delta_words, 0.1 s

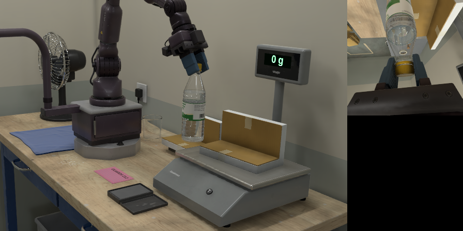R 69 161 1207, 36 88 -32, 67 0 74, 31. Camera 521, 1 24 97, 100 -3 0

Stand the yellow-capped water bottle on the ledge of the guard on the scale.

R right 54 up 1 near 12 tipaway 0 close 13
